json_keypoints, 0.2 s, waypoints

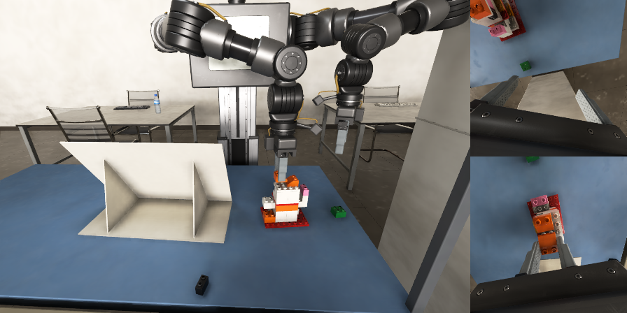R 445 104 151, 0 1 -100, 100 3 0, 30. L 352 312 203, 0 1 -100, -87 50 0, 110. Base. Camera 996 -26 436, -92 1 -38, 2 100 -2
{"right": {"points": [445.4, 103.4, 271.1, 420.3, 103.3, 151.0, 470.6, 104.7, 151.1]}, "left": {"points": [351.5, 311.8, 322.7, 295.8, 344.7, 202.7, 408.3, 280.3, 202.8]}, "base": [0.0, 0.0, 0.000]}

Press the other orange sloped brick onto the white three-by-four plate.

{"right": {"points": [445.0, 102.1, 267.3, 434.7, 102.5, 147.3, 455.4, 103.0, 147.3]}, "left": {"points": [351.7, 311.5, 322.8, 296.0, 344.4, 202.7, 408.5, 280.0, 202.8]}}
